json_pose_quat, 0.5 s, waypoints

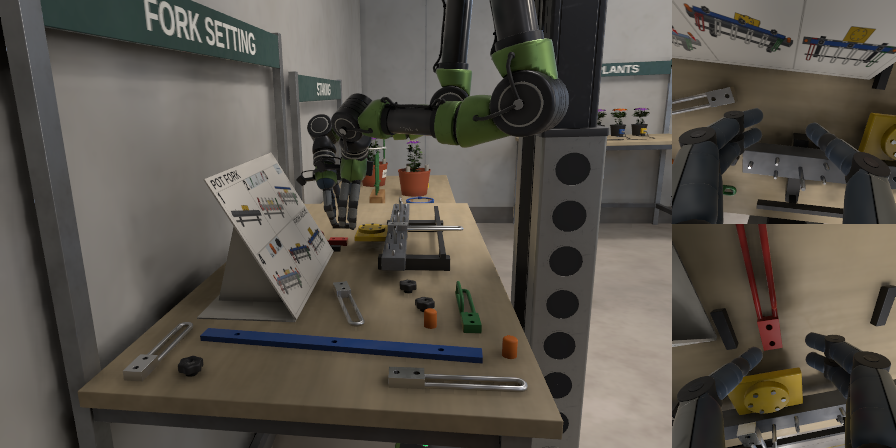R 399 -197 77, -15 -11 -98, -1 -99 11, 45, tips 0 -32 145, 12 30 146, -12 30 146. L 325 47 129, 11 4 -99, 2 -100 -4, 45, tips 0 32 146, 12 -30 147, -12 -31 147. Base. Camera 169 1149 396, 16 -96 -24, -99 -16 -4
{"right": {"position": [0.399, -0.197, 0.077], "rotation": [0.055, 0.996, -0.009, -0.075], "gripper": 0.045, "thumb": [0.000, -0.032, 0.145], "index": [0.012, 0.030, 0.146], "middle": [-0.012, 0.030, 0.146]}, "left": {"position": [0.325, 0.047, 0.129], "rotation": [0.020, -0.998, -0.007, -0.054], "gripper": 0.045, "thumb": [0.000, 0.032, 0.146], "index": [0.012, -0.030, 0.147], "middle": [-0.012, -0.031, 0.147]}, "base": [0.000, 0.000, 0.000]}

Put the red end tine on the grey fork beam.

{"right": {"position": [0.397, -0.183, 0.064], "rotation": [0.052, 0.996, 0.006, -0.079], "index": [0.012, 0.031, 0.146], "middle": [-0.012, 0.031, 0.146]}, "left": {"position": [0.358, 0.099, 0.132], "rotation": [0.026, -0.998, -0.006, -0.057]}}
